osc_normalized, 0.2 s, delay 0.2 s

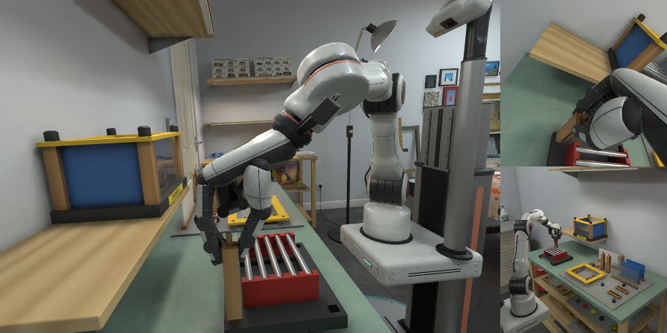R 610 453 148, 10 7 -99, 96 -27 8, 4, tips 22 55 175, 36 84 179, 8 75 176, -15 61 79, -31 60 72. Base. Camera 599 813 342, -7 -98 -18, -100 8 -5

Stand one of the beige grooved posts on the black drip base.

[-0.002, -0.005, -0.023, 0.000, 0.000, 0.000, 1.00, 0.000, 0.000, 0.000, 0.000, 0.000, 0.000, 0.000, 0.000, 0.000, 0.000, 0.000, 0.000, 0.000, 0.000, 0.000, 0.000, 0.000, 0.000]
